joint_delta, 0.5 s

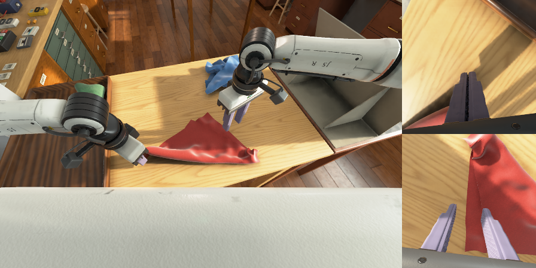R joints 85 32 -94 105 -96 84 -143, 433 -106 69, 1 1 -100, -59 81 0, 44. L joints 78 57 -98 135 -110 80 -132, 313 195 30, 4 -2 -100, 54 84 0, 2. Torso joints 353. Base. Head 0 60. Camera 137 0 505, 50 0 -87, 0 -100 0

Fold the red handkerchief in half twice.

R489337502278510500404503 L500501500500500499499498 B500500500
